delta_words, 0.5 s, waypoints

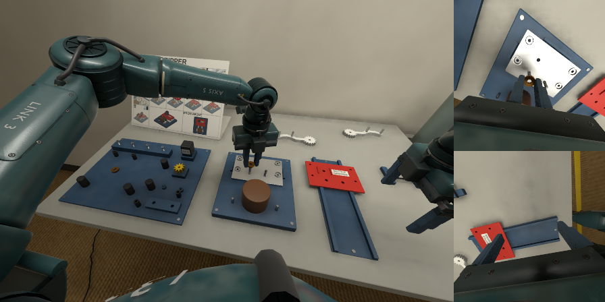R 380 342 215, 0 100 0, -21 0 -98, 110. L 72 378 371, 0 100 0, 99 0 16, 21. Base. Head 12 42. Camera 1279, 0 67 74, 100 0 0

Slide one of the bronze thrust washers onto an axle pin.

R right 0 L down 3 tipaway 0 close 21 B500500500
